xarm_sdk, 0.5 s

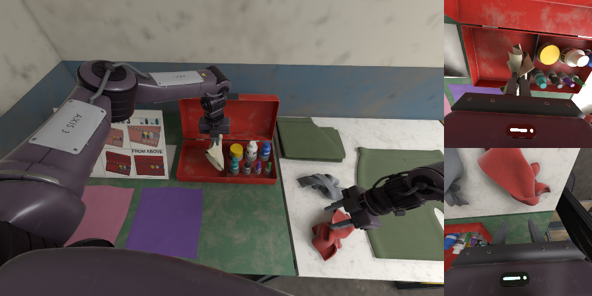R 431 -250 133, -11 41 -91, -97 -26 0, 44. L 605 197 149, 0 -1 -100, 26 -96 1, 5. Base. Head 17 52. Camera 129 21 757, 59 18 -79, 30 -96 0
right.set_servo_cartesian([431.4, -250.1, 133.1, -179.8, 25.1, -74.9])
right.set_gripper_position(339)
left.set_servo_cartesian([605.1, 197.2, 149.3, 179.7, -0.1, 15.3])
left.set_gripper_position(35)
base.move(0.0, 0.0, 0.0)
head.move(17.2, 51.7)

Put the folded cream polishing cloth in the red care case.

right.set_servo_cartesian([431.4, -250.3, 133.0, -179.8, 25.0, -74.9])
left.set_servo_cartesian([599.1, 219.0, 104.6, 179.6, -0.2, 15.3])
left.set_gripper_position(0)
base.move(-0.1, 0.0, 0.0)
